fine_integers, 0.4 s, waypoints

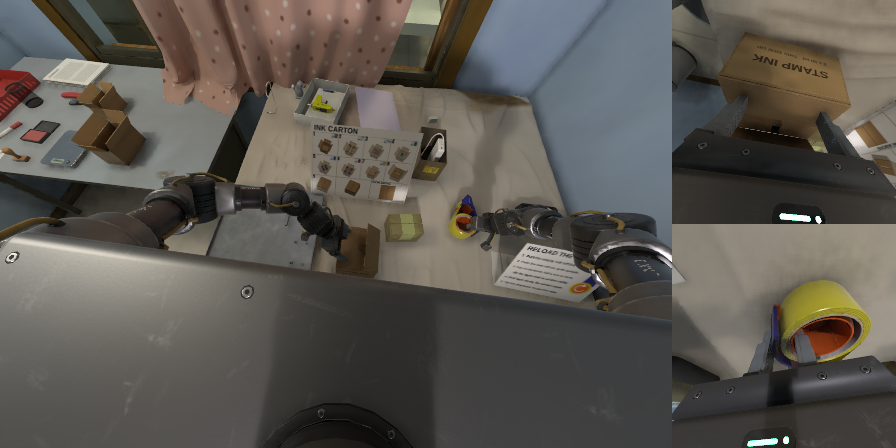R 555 -501 32, 35 -2 -94, 5 100 0, 26. L 376 9 122, 0 -47 -88, 100 0 0, 96. Base. Camera 109 8 873, 41 6 -91, 14 -99 0
55456,-50145,3227,675,27873,-136,2640,37626,949,12196,19491,19438,-4892,9648,0,0,0

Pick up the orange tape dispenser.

55456,-50145,5227,662,27889,-166,0,37595,997,11841,19604,19381,-4883,9656,-10,4,3
